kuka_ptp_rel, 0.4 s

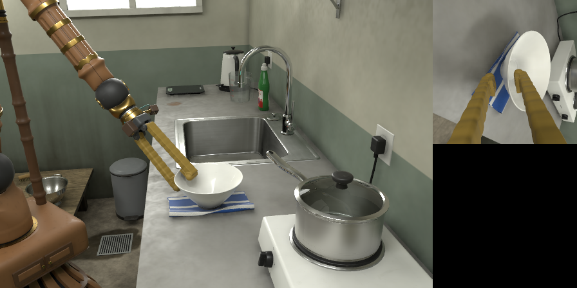R joints -34 5 142 -120 19 49, 616 292 66, 70 13 -70, 69 13 72, 40. Camera 1326 -423 578, -59 72 -38, 78 62 -3

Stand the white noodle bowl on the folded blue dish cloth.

PTP_REL {A1 -0.69, A2 -2.36, A3 0.19, A4 6.75, A5 -0.63, A6 -6.52}
